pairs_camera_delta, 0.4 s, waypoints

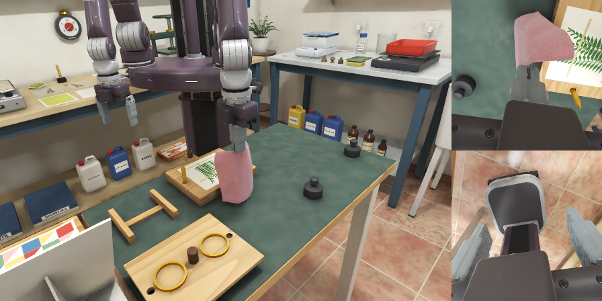R -349 -99 914, 5 88 48, -96 -9 28, 94. L 33 -10 709, 6 88 48, -65 -33 68, 2. Base. Camera 490, -5 -88 -48

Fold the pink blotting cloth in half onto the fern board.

R: position x=+0 y=+0 z=+0 rotation rx=+0.0 ry=+0.0 rz=+0.0 | L: grip=+1 | base forward=+0 left=+0 turn_left=+0.0
